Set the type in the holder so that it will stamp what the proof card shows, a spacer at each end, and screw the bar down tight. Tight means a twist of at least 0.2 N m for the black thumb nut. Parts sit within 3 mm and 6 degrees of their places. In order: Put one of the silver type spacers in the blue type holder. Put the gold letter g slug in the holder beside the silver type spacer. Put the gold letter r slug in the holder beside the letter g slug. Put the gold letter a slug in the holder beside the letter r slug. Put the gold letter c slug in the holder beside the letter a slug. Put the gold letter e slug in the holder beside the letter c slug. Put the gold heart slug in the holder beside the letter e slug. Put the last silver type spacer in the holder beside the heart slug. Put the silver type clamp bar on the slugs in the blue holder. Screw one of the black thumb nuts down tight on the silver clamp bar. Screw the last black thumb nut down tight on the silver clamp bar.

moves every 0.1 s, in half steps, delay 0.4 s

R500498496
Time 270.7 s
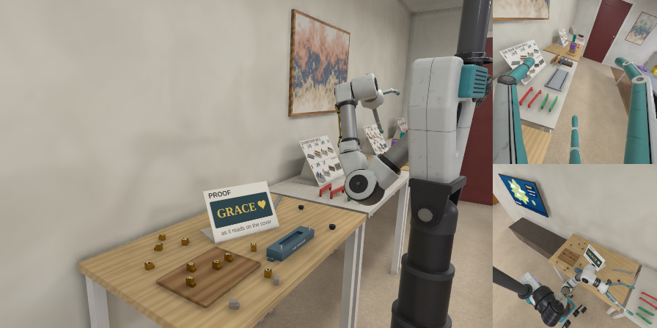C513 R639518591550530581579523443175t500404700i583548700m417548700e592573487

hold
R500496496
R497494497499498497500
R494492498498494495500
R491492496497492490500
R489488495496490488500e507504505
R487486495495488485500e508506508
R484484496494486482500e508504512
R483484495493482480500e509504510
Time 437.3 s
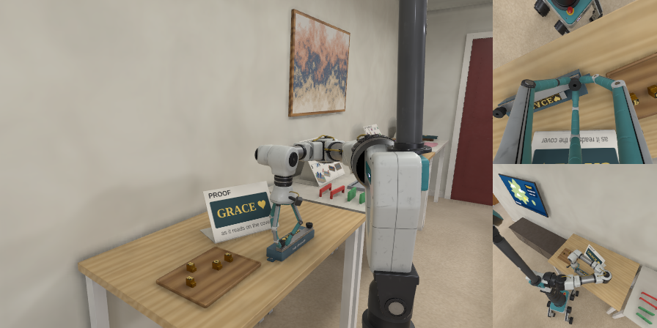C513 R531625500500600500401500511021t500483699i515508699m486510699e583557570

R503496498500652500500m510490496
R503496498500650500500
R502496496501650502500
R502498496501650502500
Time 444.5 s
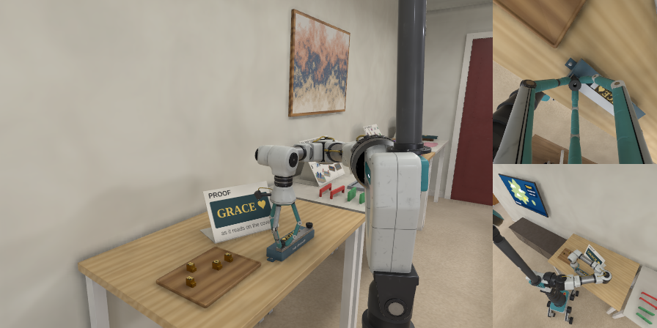C513 R531625500500600500557500582020t500484699i515508699m486509699e583558570

R502496496500650500500
R502496496500652500500
R502498496500652500500
R500498497500652500500
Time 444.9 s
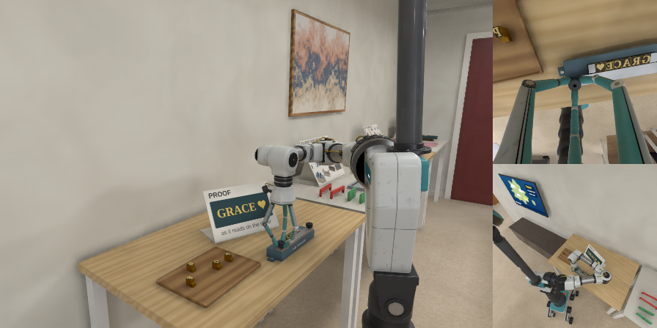C513 R531625500500600500600500510020t500484699i514508699m486508699e583559570

R500498497500650500500
R500496497500650500500e507494500
R500496497500650500500
R500496497500644500500t500508498i491495497m508492497
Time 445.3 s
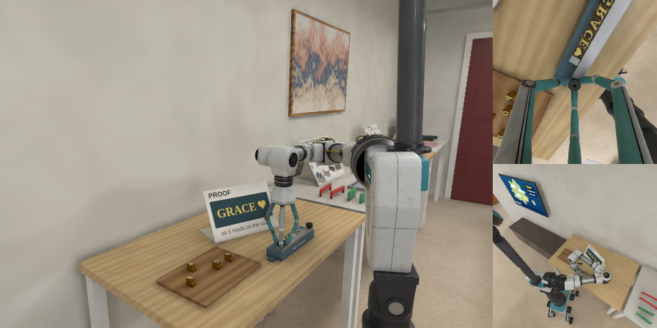C513 R531625500500600500571500430020t500483699i514508699m485507699e583559570

R500498497500608500500t500503499i497498499m503497499
R502498499500566500500t500499500i501500500m499500500
R502498499502530499500t500499500i501501500m499501500
Rt500498500i501501500m498500500
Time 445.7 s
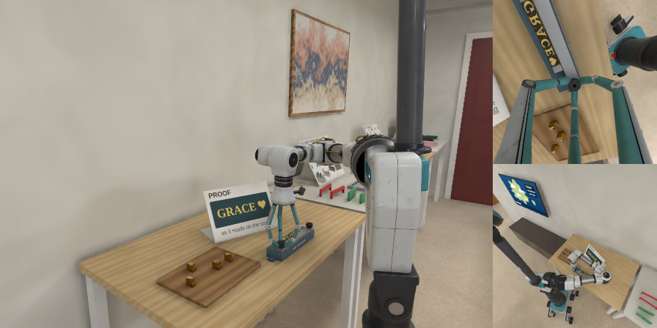C513 R531625499500600500493500400020t500484699i514508699m485507699e583559570

Rt500497500i501501500m498500500
Rt500497500i503502500m497501500
Rt500498500
hold
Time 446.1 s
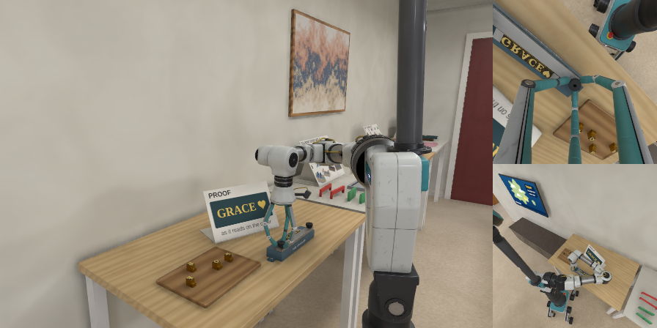C513 R531625500500600500455500411024t500482699i516509699m484510700e583560570

R502496496500474500500t500499500
R502496496500428500500
R502498496500384500500
R500498497500360500500
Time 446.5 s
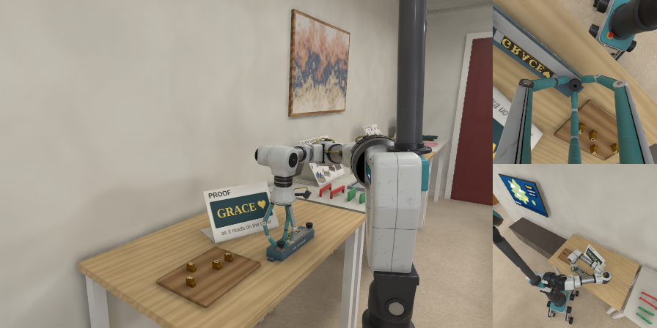C513 R531625500500600501455501411031t500479699i519511700m480510700e583560570

R500498497500352500500m500501499
R500498497500350500500e512488503
R500498497500348500500
R500498497500348500500
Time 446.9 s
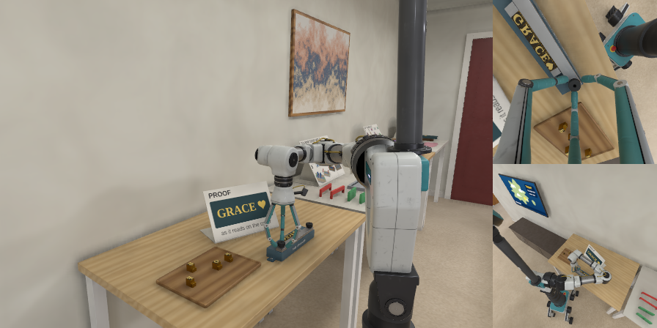C513 R531625500500600500496500400032t500478699i519511700m480510700e583560570

R502498496500348500500
R502498496500348500500
R502498496500348500500
R500498497500348500500
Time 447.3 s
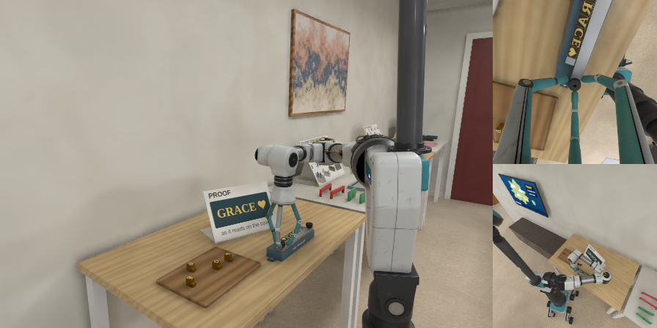C513 R531625500500600500574500432032t500478699i519511700m480511699e583559570

R502498499500348500500e512488503
R502498499500348500500
R502496499500348500500
R502496496500350500500
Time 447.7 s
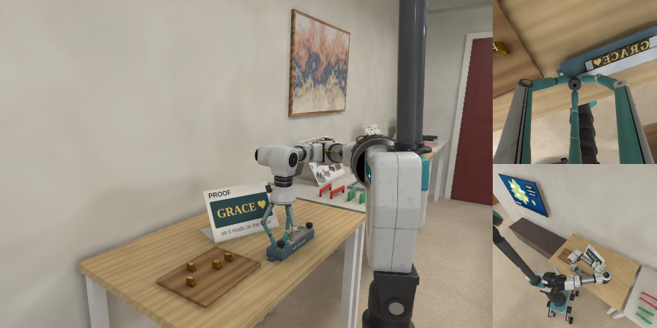C513 R531625499500600500599500514032t500478699i519511700m480511699e583559570

R502498496500350500500
R502498496500348500500
R500498497500348500500
R500498497500348500500e512492503
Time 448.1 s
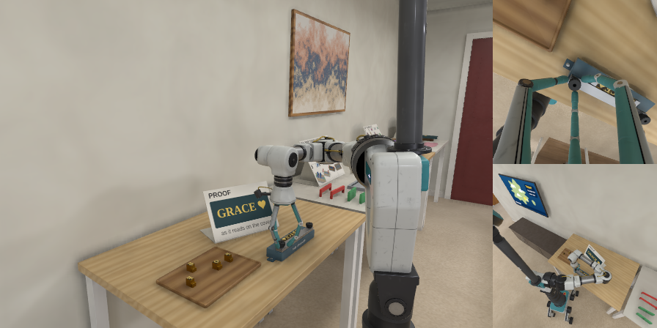C513 R531625500500600500553500585032t500478699i519511700m480511699e583558570

R500498497500348500500
R500498497500348500500
R500498497500348500500
R500498497500348500500
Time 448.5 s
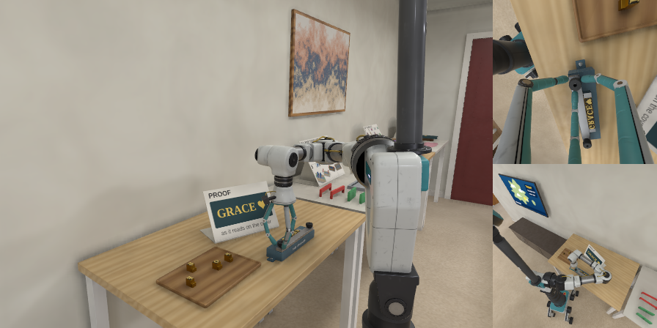C513 R531625500500600500469500595032t500478699i519511700m480511699e583558570

R500498497500348500500t500505500i496497500m503498500e508488501
R500498497500348500500
R500496497500376500500t500505500i496497500m503498500
R502496496500422500500t500504500i497498500m504498500
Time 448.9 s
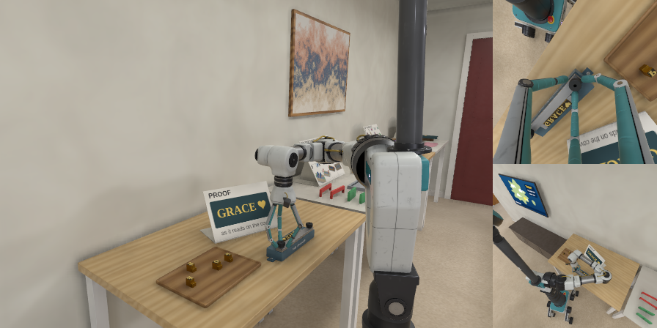C513 R531625500500600500407500536032t500478699i519511700m480511699e583558570

R503498498500490500500t500501500i499500500
R502498499500560500500m500500501
R500498497500612500500t500505498i494496497m505497498
R500498497500640500500t500509497i488493496m509493496
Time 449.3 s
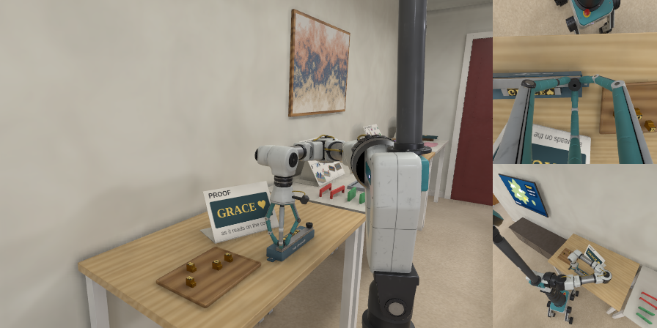C513 R531625499500600500409500458024t500483700i515509700m484509699e583557570

R500498497500648500500t500507498i490495497m508494497
R502498496500650500500t500508498i489495497m509493497
R502498496500650500500t500509497i488494496m510493496e511496502
R500498497500650500500t500510497i486493495m511492496
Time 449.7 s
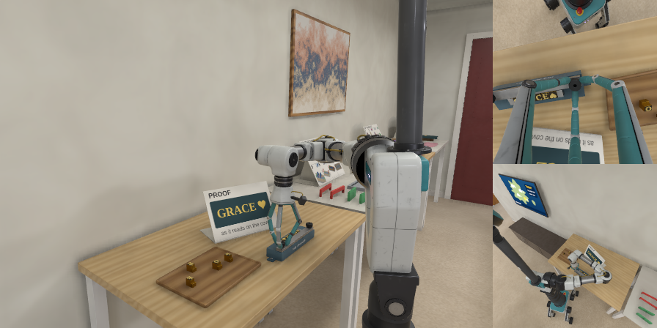C513 R531625500500600500401500490022t500484699i515508699m485510699e583557570

R500498497500650500500t500511497i485493495m513491495
R500498497500650500500
R502498499500650500500
R502498499500650500500
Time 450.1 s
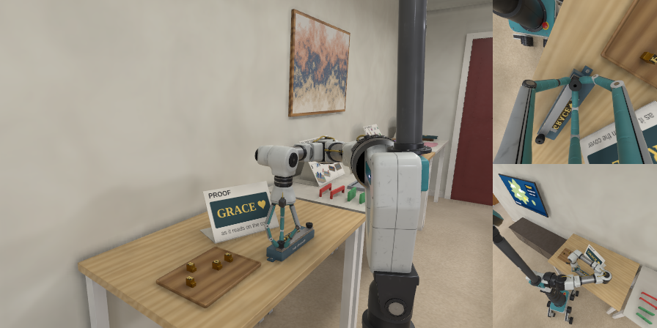C513 R531625499500600500428500569021t500485699i515508699m485509699e583558570

R503498498500652500500e509496498
R503498498502652499500
R503498498502650499500
R503498498500650500500
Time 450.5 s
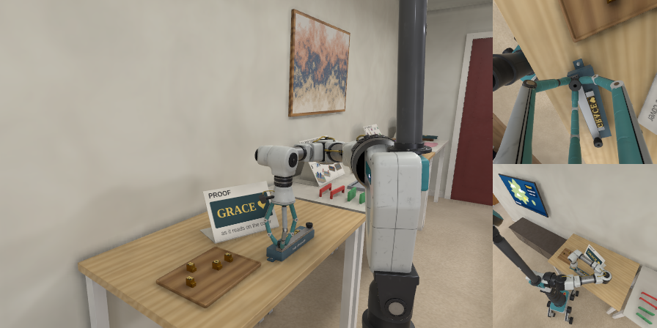C513 R531625499500600500506500600020t500484699i514508699m485509699e583558570

R503498498500650500500
R503498498500650500500e510496500
R502498496500650500500
R502498496500650500500
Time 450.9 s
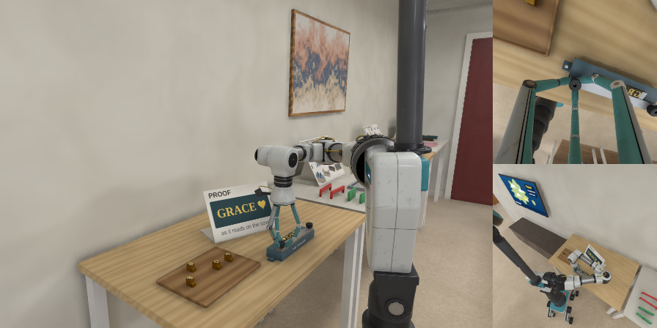C513 R531625500500600500580500560020t500484699i515508699m486509699e583559570

R502498496500650500500t500511496i484494495m512491495
R502498496500650500500
R502498496500652500500e504494499
R502498496500652500500
